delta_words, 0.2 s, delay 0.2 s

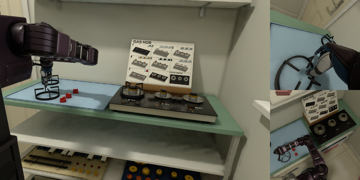R -530 339 1014, 6 99 -9, -59 11 80, 39, tips 13 4 105, 13 74 106, 5 36 63, -9 34 56, -18 33 51. Base. Camera 417, 2 33 94, 100 -6 0

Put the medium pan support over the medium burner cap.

R down 15 near 1 close 1t500500500i500500500m500500500r500500500l500500500 B500500500
